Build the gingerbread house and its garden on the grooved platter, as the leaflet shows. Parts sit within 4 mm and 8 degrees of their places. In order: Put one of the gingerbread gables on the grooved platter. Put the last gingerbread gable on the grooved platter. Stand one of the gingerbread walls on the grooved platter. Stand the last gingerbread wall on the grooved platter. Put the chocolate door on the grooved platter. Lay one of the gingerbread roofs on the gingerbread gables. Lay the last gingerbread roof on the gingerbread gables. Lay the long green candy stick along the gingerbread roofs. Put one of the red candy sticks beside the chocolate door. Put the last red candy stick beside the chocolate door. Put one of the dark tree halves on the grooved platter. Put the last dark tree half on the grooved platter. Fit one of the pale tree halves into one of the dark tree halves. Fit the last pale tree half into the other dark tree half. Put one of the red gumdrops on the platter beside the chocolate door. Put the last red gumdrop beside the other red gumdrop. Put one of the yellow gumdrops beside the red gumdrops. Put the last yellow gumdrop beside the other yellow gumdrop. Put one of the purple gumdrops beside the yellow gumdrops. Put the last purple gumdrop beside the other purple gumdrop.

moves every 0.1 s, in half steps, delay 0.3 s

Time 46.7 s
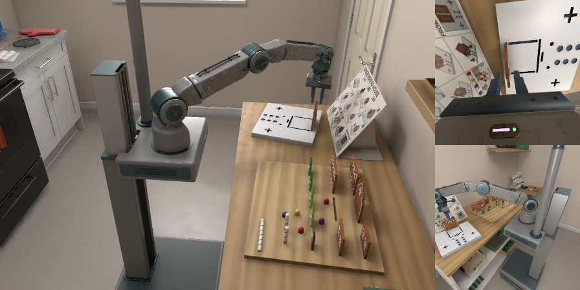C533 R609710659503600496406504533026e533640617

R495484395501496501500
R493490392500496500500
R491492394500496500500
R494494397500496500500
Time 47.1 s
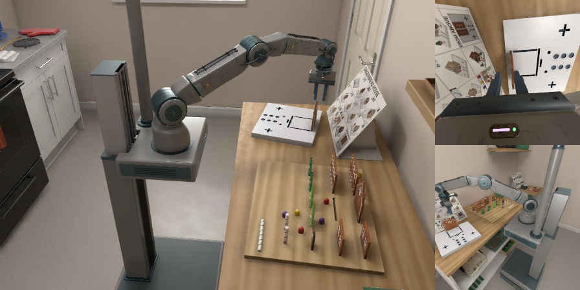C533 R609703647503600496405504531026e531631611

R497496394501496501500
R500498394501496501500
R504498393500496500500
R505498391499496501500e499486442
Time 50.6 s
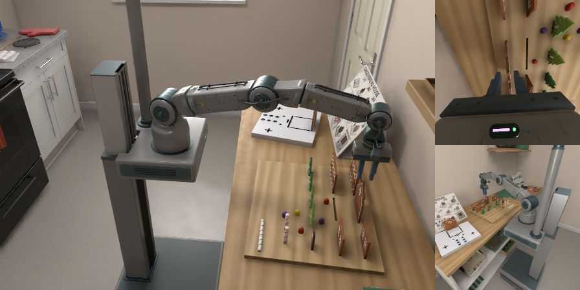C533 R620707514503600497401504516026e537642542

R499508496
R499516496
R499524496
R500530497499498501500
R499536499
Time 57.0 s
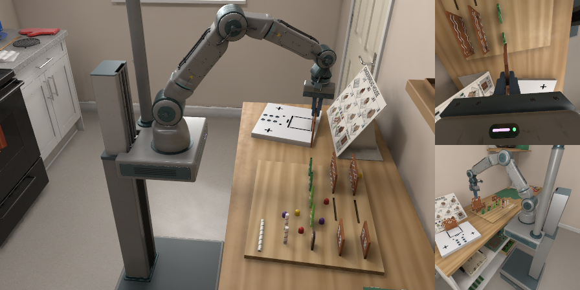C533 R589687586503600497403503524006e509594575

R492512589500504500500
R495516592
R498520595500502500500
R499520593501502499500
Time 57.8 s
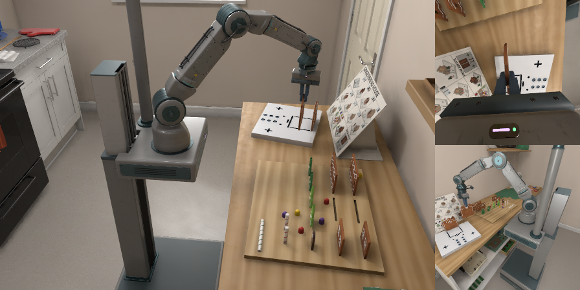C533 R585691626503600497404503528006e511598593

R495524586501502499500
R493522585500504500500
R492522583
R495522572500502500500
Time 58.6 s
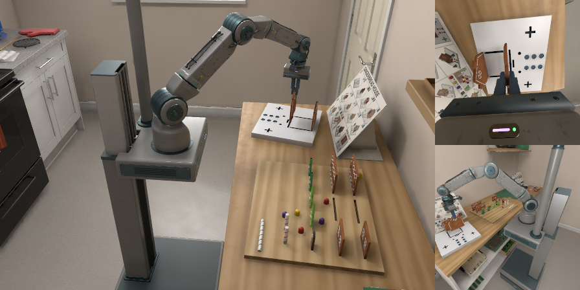C533 R583701662502600496405503532006e517611612

R501528504
R501520501
R501512501
hold
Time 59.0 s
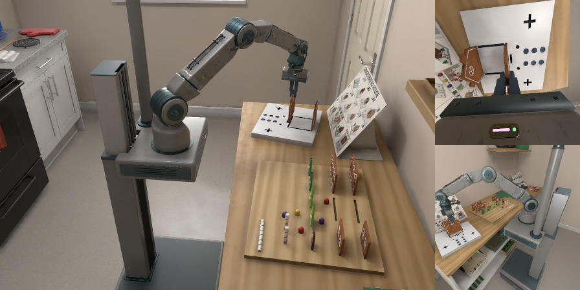C533 R583708667503600497406504533006e519616617

hold
hold
R499500499
R499502499499498501500
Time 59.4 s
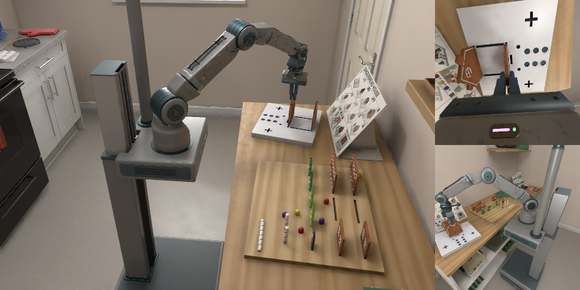C533 R583711668503600497406504533006e519617617

R499504499
R499504501
R497504500
R497502500
hold
R500502500
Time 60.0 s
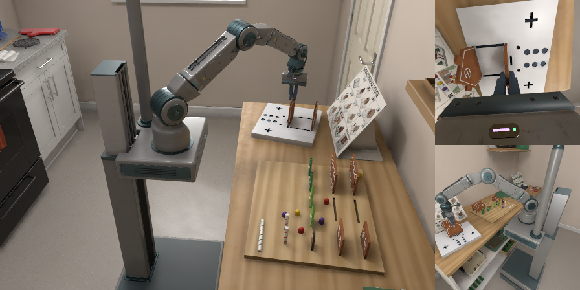C533 R583712668502600496405503532006e520618617

R499504499
R500504497
R500504497
R500504500
hold
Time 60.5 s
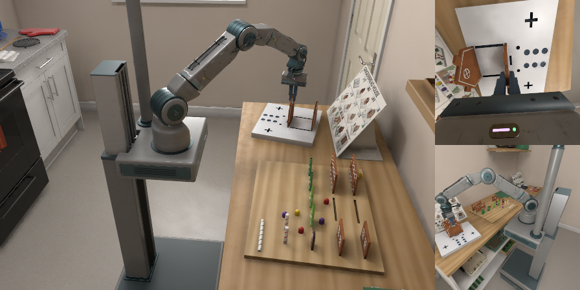C533 R582713668502600496405503532006e520618618

R500504500
R500504500
R499504501
R499504501
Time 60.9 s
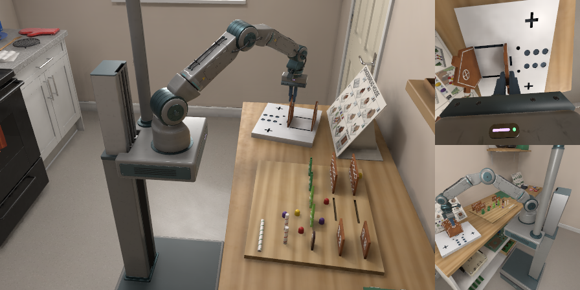C533 R582714668502600496405503532006e520618618

R499504501
R497504500
R497504500
R497504500
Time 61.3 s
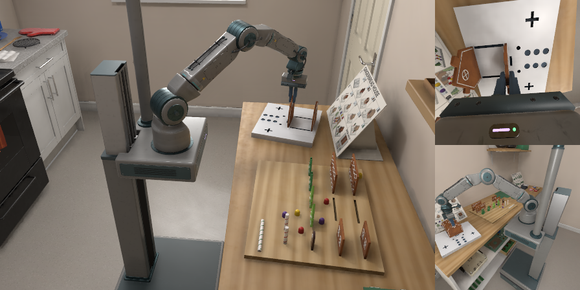C533 R583714668503600496405504532006e520618618

R499504499
R499504499
R500504500
hold
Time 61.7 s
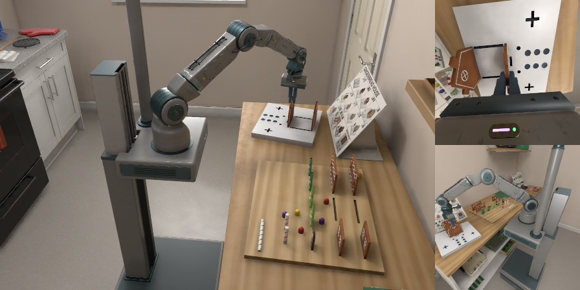C533 R582715668503600496406504532006e520619618

R500504500
hold
R499504499
R499504499
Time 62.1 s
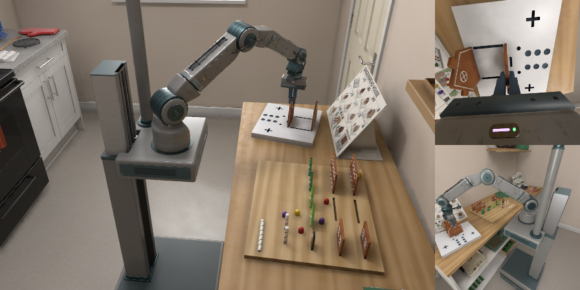C533 R582717668503600496405504532006e520619618

R500504500
R500504500
hold
R500506500
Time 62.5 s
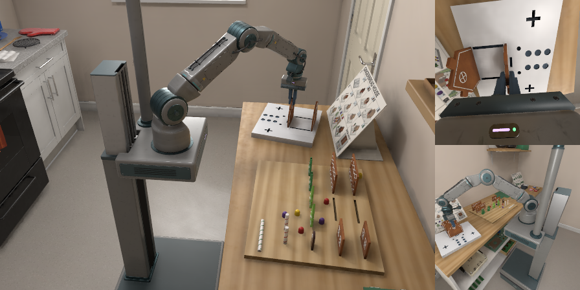C533 R582717668503600496405504532006e520620618

R500500500
hold
hold
hold
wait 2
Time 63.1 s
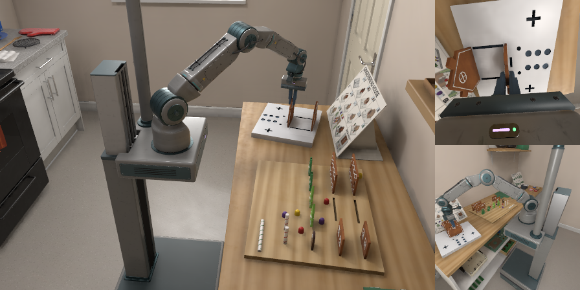C533 R583717668502600496405503532006e521620619

R499500499500500500520
hold
hold
hold
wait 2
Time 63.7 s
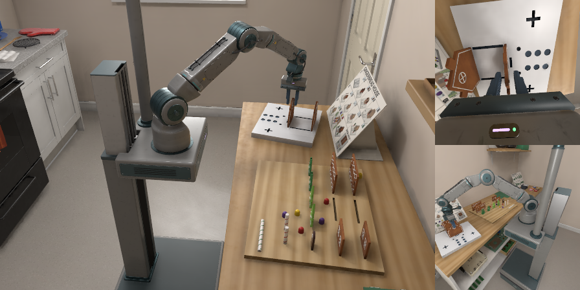C533 R582718668502600496405504532026e520620619

hold
hold
hold
R500492500
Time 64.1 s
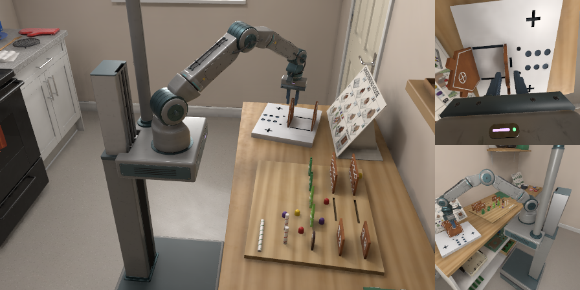C533 R582718668502600496405503532026e520620618

R500480500
R499466499
R500456497
R500448492
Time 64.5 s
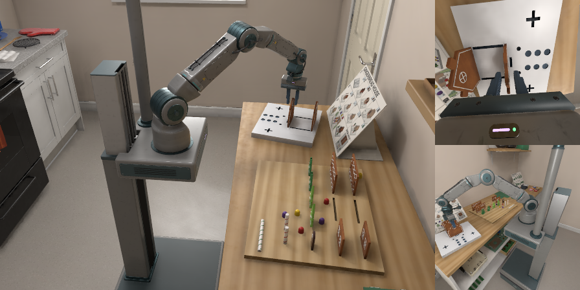C533 R582717668502600496405503532026e520620618

R502446479
R501462446500498500500
R502482417
R505496397500498500500
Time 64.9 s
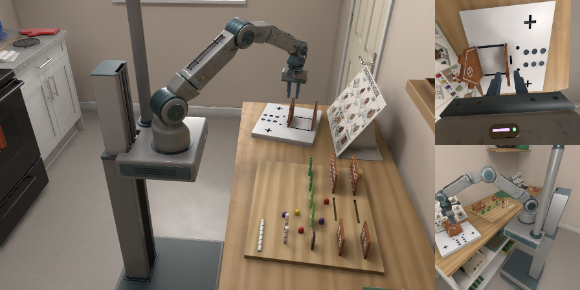C533 R582707667503600496405504532026e518616617

R507498393500496500500
R507498393
R505494394500496500500
R505494394e495474441
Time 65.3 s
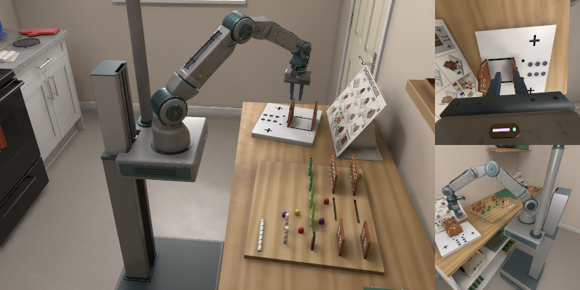C533 R584704649503600496405504531026e516608608

R504494395500496500500
R503494394
R501496393500496500500
R504498393
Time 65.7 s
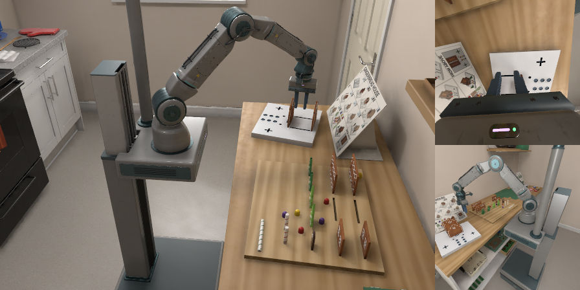C533 R585703627503600497404504528026e515601597

R505500391499496501500
R505504391
R504504390500498500500
R501504393500498500500
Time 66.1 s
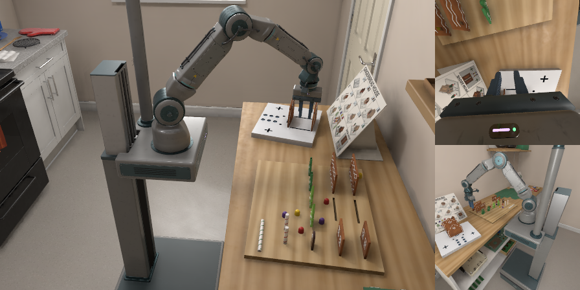C533 R586702605503600497404504526026e513597586

R498504395500496500500
R497508397e499502448
R500510394500498500500
R500516391500498500500
